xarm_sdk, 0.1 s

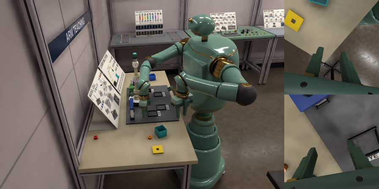R 473 48 919, -2 0 -100, -46 -89 1, 60. L 333 305 1049, -1 0 -100, -98 -21 1, 33. Base. Camera 753 1172 1727, -20 -84 -50, -97 26 -5
right.set_servo_cartesian([472.8, 47.9, 918.6, 179.4, 0.9, -27.1])
right.set_gripper_position(460)
left.set_servo_cartesian([333.0, 305.3, 1049.2, 179.6, 0.1, -77.7])
left.set_gripper_position(251)
base.move(0.0, 0.0, 0.0)

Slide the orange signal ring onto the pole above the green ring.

right.set_servo_cartesian([484.7, 56.6, 917.2, 180.2, 0.4, -27.1])
left.set_servo_cartesian([332.8, 304.8, 1049.4, 179.6, 0.1, -77.7])
